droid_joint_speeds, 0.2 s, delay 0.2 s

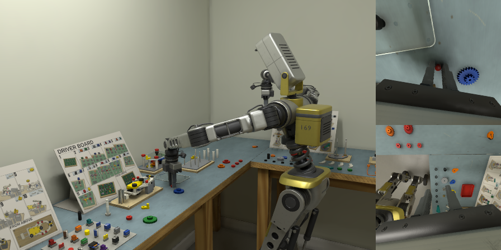R joints 100 75 -71 112 -76 115 18, 353 -352 321, 0 0 -100, 38 -92 0, 33. L joints 71 49 -90 74 -98 73 100, 504 333 15, 0 0 -100, -96 27 0, 18. Torso joints 446. Base. Camera -621 1531 629, 64 -75 -19, -77 -64 -2

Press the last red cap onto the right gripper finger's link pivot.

[0.00, 0.01, 0.00, 0.00, 0.00, 0.00, 0.00, 0.70, 0.08, 0.06, 0.03, 0.10, 0.02, 0.10, 0.03, 1.00, 0.000, 0.000, 0.000, 0.00]
